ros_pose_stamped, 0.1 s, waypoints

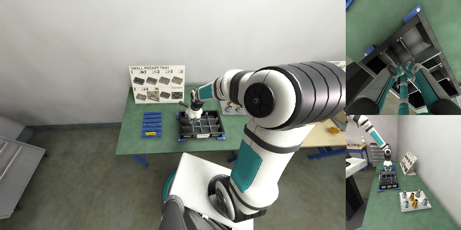R 424 233 103, -1 2 -100, 39 -92 -2, 2, tips 0 -2 145, 10 -2 148, 7 11 146, -6 11 146, -10 -2 149. Base. Camera 6 213 799, 50 19 -85, 35 -94 0
pose: {position: {x: 0.4235, y: 0.2330, z: 0.1028}, orientation: {x: -0.980, y: -0.200, z: 0.005, w: 0.011}}
gripper: {position: 0.0020}
thumb: {thumb_x: 0.0000, thumb_y: -0.0016, thumb_z: 0.1447}
index: {index_x: 0.0098, index_y: -0.0023, index_z: 0.1481}
middle: {middle_x: 0.0066, middle_y: 0.0110, middle_z: 0.1456}
ring: {ring_x: -0.0061, ring_y: 0.0110, ring_z: 0.1459}
little: {little_x: -0.0096, little_y: -0.0021, little_z: 0.1490}
base: {forward: 0.0000, left: 0.0000, turn_left: 0.000}

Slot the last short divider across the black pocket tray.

pose: {position: {x: 0.4239, y: 0.2326, z: 0.0869}, orientation: {x: -0.980, y: -0.200, z: -0.015, w: 0.015}}
gripper: {position: 0.0163}
thumb: {thumb_x: 0.0000, thumb_y: 0.0203, thumb_z: 0.1277}
index: {index_x: -0.0215, index_y: 0.0069, index_z: 0.1221}
middle: {middle_x: -0.0054, middle_y: -0.0130, middle_z: 0.1276}
ring: {ring_x: 0.0050, ring_y: -0.0150, ring_z: 0.1269}
little: {little_x: 0.0234, little_y: 0.0069, little_z: 0.1212}
base: {forward: -0.0003, left: -0.0004, turn_left: 0.000}
